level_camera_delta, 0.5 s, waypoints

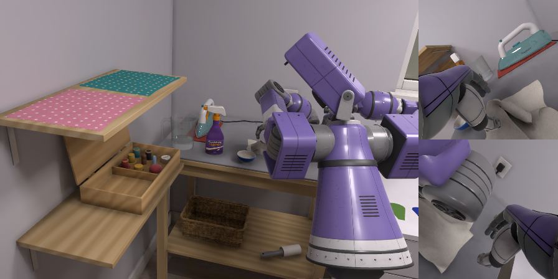R 559 563 1424, 0 100 5, -1 -5 100, 41, tips 15 19 125, 21 74 125, 4 75 126, -12 75 122. L 295 611 1461, -45 89 7, 88 46 -13, 55, tips 15 -12 124, 21 -82 125, 4 -82 125, -13 -82 122. Base. Camera 676, 2 40 92, 100 -6 0

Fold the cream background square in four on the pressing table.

Rt500500500i500500500m500500500r500500500 L500491500500500500501t499502500i500499500m500500500r500500500 B500500500
